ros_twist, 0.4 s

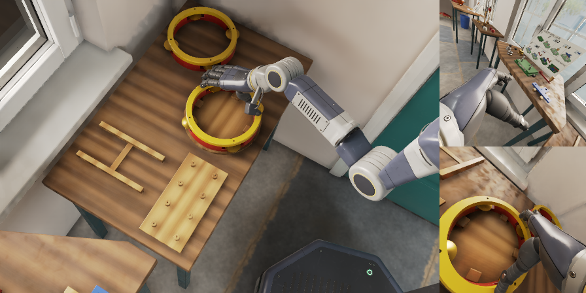R 491 -432 44, 1 -1 -100, 97 -26 1, 96, tips 16 -38 105, 21 131 106, 4 133 107, -12 131 105, -31 125 83. L 382 236 313, 78 -38 -50, -46 -89 -5, 96, tips 15 12 123, 21 -106 124, 4 -106 125, -13 -107 122, -28 -104 102. Base. Camera 425 204 1122, 5 -42 -91, -96 -26 7

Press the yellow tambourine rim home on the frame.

right_twist: {linear: {x: 0.006, y: -0.003, z: 0.073}, angular: {x: 0.00, y: 0.00, z: 0.00}}
right_gripper: {position: 0.096}
right_thumb: {thumb_x: -0.001, thumb_y: 0.005, thumb_z: 0.003}
right_index: {index_x: 0.000, index_y: 0.000, index_z: 0.000}
right_middle: {middle_x: -0.002, middle_y: -0.004, middle_z: 0.004}
right_ring: {ring_x: 0.000, ring_y: 0.000, ring_z: 0.000}
right_little: {little_x: 0.000, little_y: 0.000, little_z: 0.000}
left_twist: {linear: {x: 0.006, y: -0.004, z: -0.002}, angular: {x: 0.00, y: 0.00, z: 0.00}}
left_gripper: {position: 0.096}
left_thumb: {thumb_x: 0.000, thumb_y: 0.000, thumb_z: 0.000}
left_index: {index_x: 0.000, index_y: 0.000, index_z: 0.000}
left_middle: {middle_x: 0.000, middle_y: 0.000, middle_z: 0.000}
left_ring: {ring_x: 0.000, ring_y: 0.000, ring_z: 0.000}
left_little: {little_x: 0.000, little_y: 0.000, little_z: 0.000}
cmd_vel: {linear: {x: 0.001, y: 0.000}, angular: {z: 0.000}}
